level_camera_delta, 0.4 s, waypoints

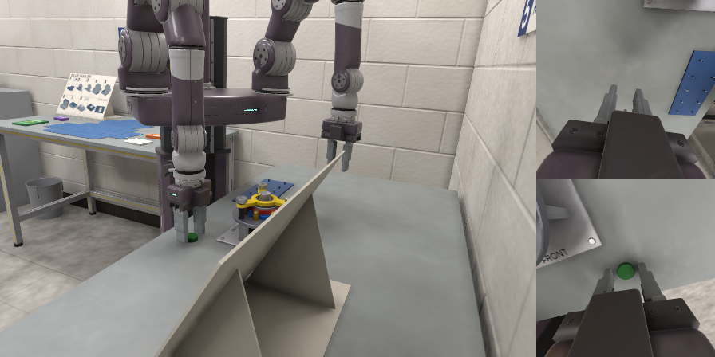R -163 389 769, 0 100 0, -53 0 -85, 46. L 203 264 959, 0 100 0, -85 -1 52, 31. Base. Camera 409, 1 31 95, 100 -4 0

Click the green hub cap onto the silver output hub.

R500505500499500500500 L500500500 B500500500
